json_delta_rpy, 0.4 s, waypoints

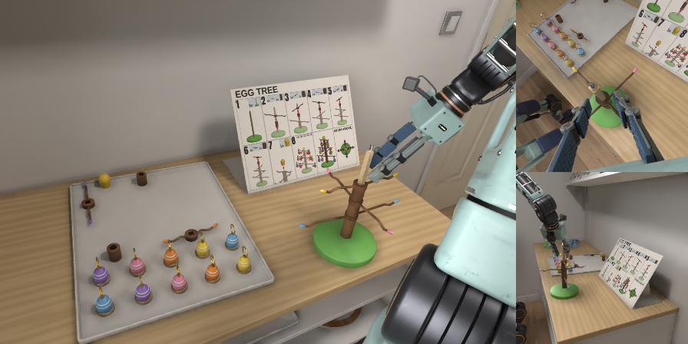R 401 -277 1002, 29 45 -85, 83 -55 -1, 44. Base. Camera -60 279 1424, 72 -41 -57, -45 -89 7

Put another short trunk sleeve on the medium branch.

{"arm": {"position": {"x": 82.5, "y": 121.1, "z": -23.1}, "rotation": {"roll": 0.1, "pitch": 0.3, "yaw": -10.4}, "grip": 0.31}, "base": {"forward": -0.1, "left": 0.0, "turn_left": 0.0}}
